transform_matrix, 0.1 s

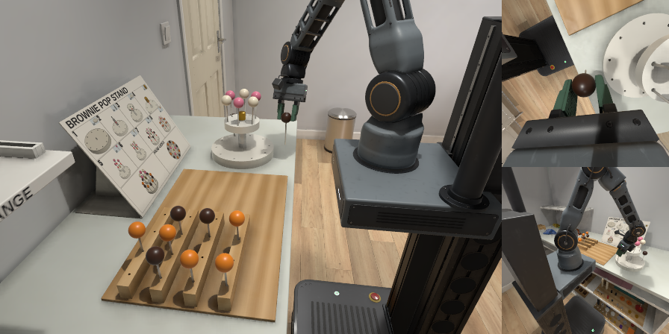R 320 -207 162, 8 31 -95, 98 -20 1, 32. Base. Camera 295 760 539, 13 -85 -50, -99 -14 -1
matrix: 0.189 0.979 0.077 0.320 0.930 -0.204 0.307 -0.207 0.316 0.013 -0.949 0.162; gripper: 0.032
base: 0.000 0.000 0.000

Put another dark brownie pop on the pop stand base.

matrix: 0.193 0.979 0.067 0.320 0.934 -0.205 0.294 -0.271 0.301 0.006 -0.954 0.160; gripper: 0.028
